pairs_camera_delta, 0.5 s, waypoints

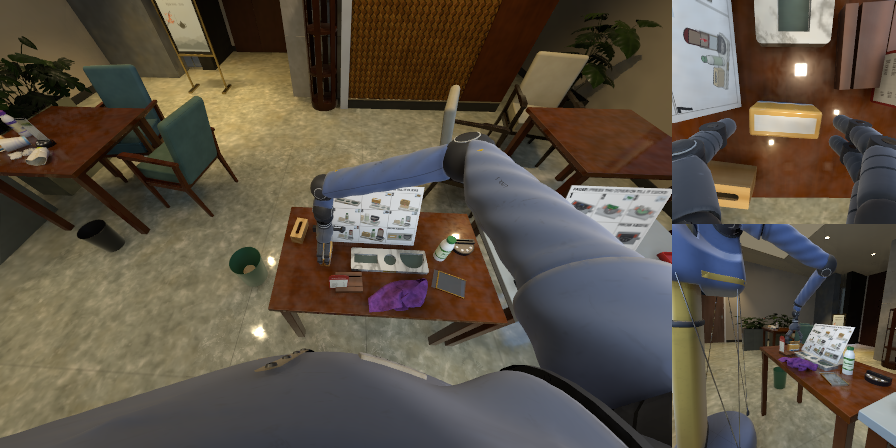R -45 105 1034, 1 60 80, -11 80 -59, 128, tips 0 -76 177, 15 74 178, -15 75 178. Base. Camera 1742, 0 -60 -80

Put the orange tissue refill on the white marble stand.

position x=+0 y=+19 z=+24 rotation rx=+0.0 ry=+0.0 rz=+0.1 grip=+1 thumb thumb_x=+0 thumb_y=+0 thumb_z=+0 index index_x=+0 index_y=+0 index_z=+0 middle middle_x=+0 middle_y=+0 middle_z=+0 | base forward=+0 left=+0 turn_left=+0.0
